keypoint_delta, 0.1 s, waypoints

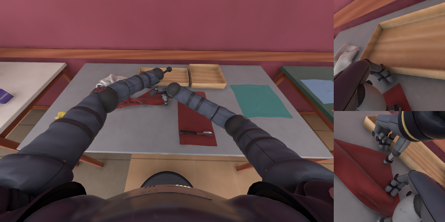R -14 569 490, -7 100 -1, -19 0 98, 50, tips 15 14 124, 24 79 125, 6 79 125, -10 40 66, -21 39 60. L -97 569 610, 5 100 5, 64 0 -77, 44, tips 15 -18 125, 24 -76 126, 6 -76 125, -10 -40 66, -22 -39 59. Base. Head 0 54. Camera 585, 0 81 58, 100 0 0

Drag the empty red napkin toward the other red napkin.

R500501500501501496500501505t500500500i500499500m500500500r500500499l500500499 L500502500496501503502501496t500501500i500501500m501500500r500501499l501500500 B500500500
